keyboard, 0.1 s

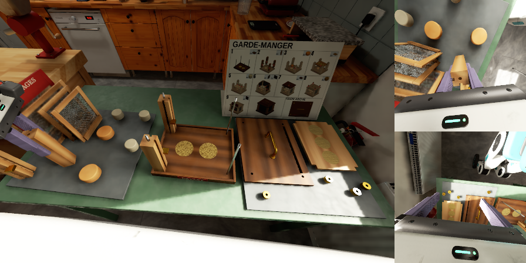R 421 201 74, 0 100 0, -99 0 10, 128. L -461 380 234, 0 100 0, 34 0 -94, 36. Base. Head 6 53. Camera 494, 0 80 61, 100 0 0

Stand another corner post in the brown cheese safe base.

L> r4 x10
